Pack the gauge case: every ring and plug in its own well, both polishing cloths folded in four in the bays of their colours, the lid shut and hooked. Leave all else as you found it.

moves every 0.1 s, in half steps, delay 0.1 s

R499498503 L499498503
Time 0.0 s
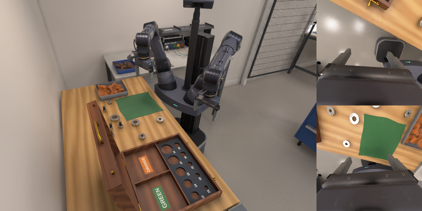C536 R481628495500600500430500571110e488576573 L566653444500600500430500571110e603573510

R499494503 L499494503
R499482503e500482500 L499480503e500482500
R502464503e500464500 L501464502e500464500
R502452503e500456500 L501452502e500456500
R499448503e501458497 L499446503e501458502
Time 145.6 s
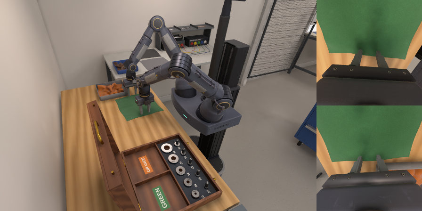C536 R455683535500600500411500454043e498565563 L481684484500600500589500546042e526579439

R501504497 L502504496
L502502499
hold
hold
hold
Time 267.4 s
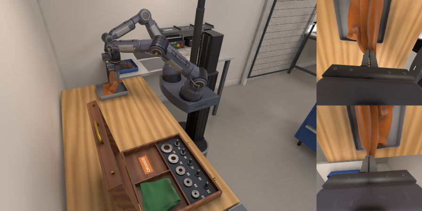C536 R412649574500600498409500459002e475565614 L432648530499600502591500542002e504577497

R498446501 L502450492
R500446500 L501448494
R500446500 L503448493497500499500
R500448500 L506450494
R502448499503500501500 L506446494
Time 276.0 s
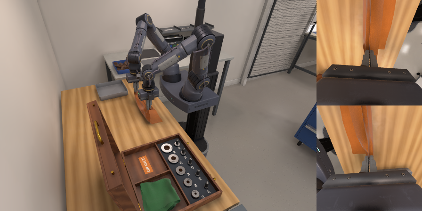C536 R465659507500600500409500458002e477566578 L488661464500600500591500542002e554558472

R471518487 L472520489
R469518489 L471518487
R472518489 L470520486e468522480
R474518488 L471522487
R471518487 L469522489
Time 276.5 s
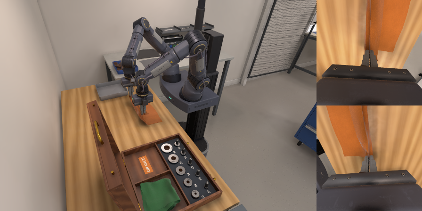C536 R456665503500600500409500458002e472572572 L479668460500600500591500542002e543564467

R472516489 L469518489
R475516490 L474516488
R479514492 L479512489
R483510496 L486508492
R490504499 L492504495
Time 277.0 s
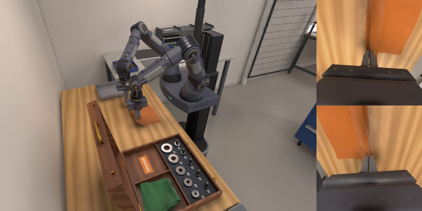C536 R450669500500600500409500458002e470577569 L472672456500600500591500542002e537568465

R496500500 L496502498
hold
hold
hold
R505498504 L505498504
R508500505 L509498506
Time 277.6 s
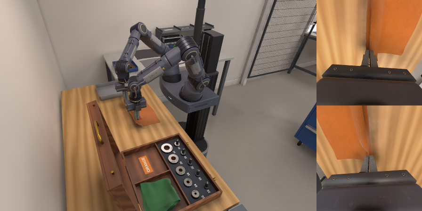C536 R449669500500600500409500458002e469578569 L471673456500600500591500542002e536569464

R511502507 L513500506
R516502511 L514500508
R522502512 L518502510
R524502511 L521502511
R525504513 L521500511
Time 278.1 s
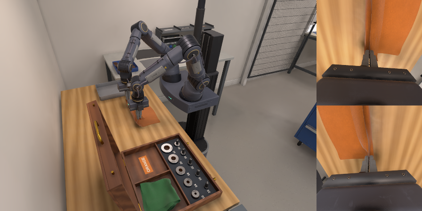C536 R454670502500600500409500458002e470575570 L476673458500600500591500542002e538567465

R523504514 L519500512
R523506514 L521502511
R525506513 L520502509
R525506513 L517504508
R522506512 L517506508
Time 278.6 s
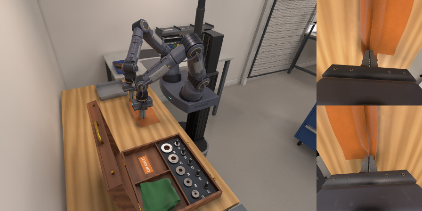C536 R460672505500600500409500458002e472573571 L480674460499600500591500542002e541565466

R519510512 L518508510
R521512511 L518508510
R522512512 L515508509
R521512511 L515510509
R519512512 L514510508
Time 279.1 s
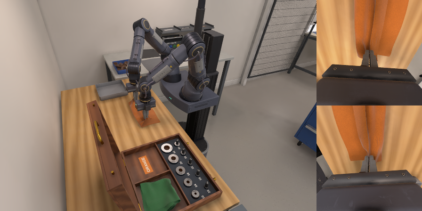C536 R466676508500600500409500458002e473572571 L485677462500600500591500542002e542565466

R519512512 L516510507
R518512510 L516510507
R518514510 L516512507
R515518509 L513514506
R513520509 L510516505
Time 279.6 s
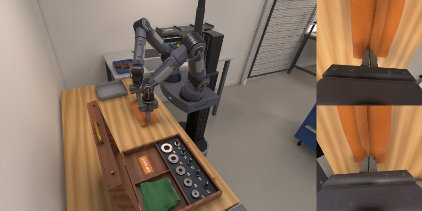C536 R470679510500600500409500458002e474571571 L488680464500600500591500542002e543564466

R508520505 L508516505
R503516501 L501512502
R500512500 L500508500
R501508502 L501508502
hold
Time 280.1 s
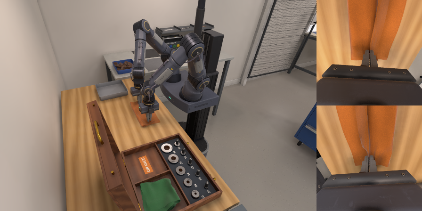C536 R471684510500600500409500458002e474573569 L489683464499600500591501542002e541565465

hold
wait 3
R499500503
R499500506
hold
hold
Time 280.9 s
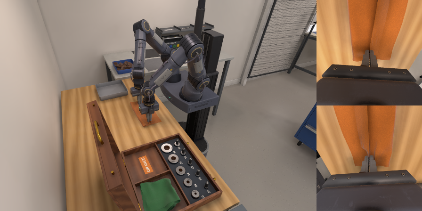C536 R471685510500600500409500458002e474573569 L489684464500600500591500542002e540566465

hold
L504502502
R501500502 L507504503
L509504504
L509502504
R499500503
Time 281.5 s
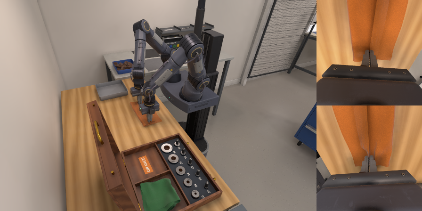C536 R471685510500600500409500458002e474573568 L490685465500600500591500542002e541566465

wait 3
R501500502
hold
R501500502 L503500501
hold
R501502502
L501500502
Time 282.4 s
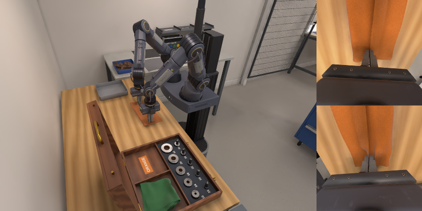C536 R471685510500600500409500458002e473574568 L491685465500600500591500542002e541566465

hold
hold
R502498503500500500514 L501500502500500500514
R503498505500500500507 L504500502500500500507
R505500504500500500511 L507500503500500500511
R507500503 L507500503
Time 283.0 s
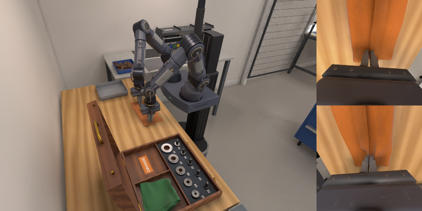C536 R471685511500600500409500458010e474573568 L491685465500600500591500542016e541566465

R507498503500500500508 L505498504
R505498504 L506498506
R506498506498500501505 L506500506500500500510
R508498505 L508502505
R507500503500500500505 L507502503500500500505
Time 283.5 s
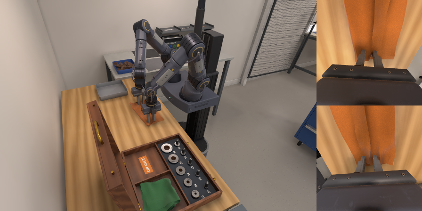C536 R473685511500600500409499458023e474573569 L493686466500600500591500542023e541565465

R505500504 L507500503
R505500504500500500505 L508500505499500498505
R508500505 L508502505
R508502505500500500504 L505500504498502501505
L508500505
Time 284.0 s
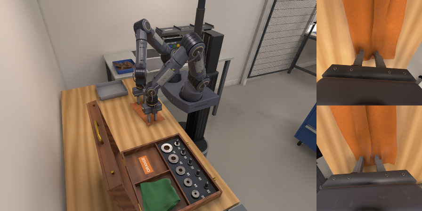C536 R474686512500600500409500458037e475572568 L494686466500600500591500541037e542565466

R505502504 L505500504500500500500
L504500502
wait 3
L502502503
L502502503501500497500
hold
